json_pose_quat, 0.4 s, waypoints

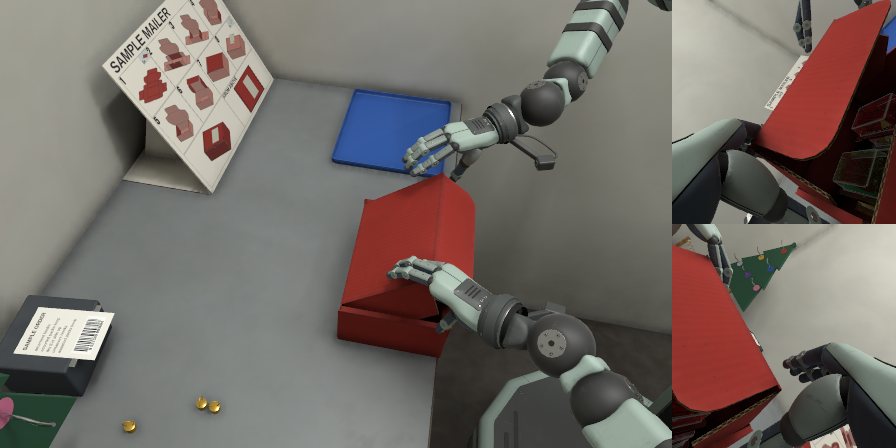R 479 -127 927, 52 26 -82, 65 50 57, 81, tips 12 -11 103, 17 87 105, 3 90 106, -11 90 102. L 471 89 891, 53 -22 -82, -66 49 -56, 81, tips 13 10 103, 18 -89 104, 3 -90 106, -11 -91 102. Base. Camera 507 538 1504, 13 -67 -73, -98 -21 2
{"right": {"position": [0.479, -0.127, 0.927], "rotation": [0.180, 0.435, 0.848, 0.243], "gripper": 0.081, "thumb": [0.012, -0.011, 0.103], "index": [0.017, 0.087, 0.105], "middle": [0.003, 0.090, 0.106], "ring": [-0.011, 0.090, 0.102]}, "left": {"position": [0.471, 0.089, 0.891], "rotation": [0.191, -0.446, 0.843, -0.233], "gripper": 0.081, "thumb": [0.013, 0.010, 0.103], "index": [0.018, -0.089, 0.104], "middle": [0.003, -0.090, 0.106], "ring": [-0.011, -0.091, 0.102]}, "base": [0.000, 0.000, 0.000]}

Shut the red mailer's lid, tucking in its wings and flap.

{"right": {"position": [0.485, -0.101, 0.934], "rotation": [0.130, 0.513, 0.829, 0.180], "thumb": [0.012, -0.010, 0.104], "index": [0.018, 0.090, 0.104], "ring": [-0.010, 0.089, 0.102]}, "left": {"position": [0.471, 0.089, 0.890], "thumb": [0.012, 0.010, 0.104], "index": [0.018, -0.083, 0.105]}}
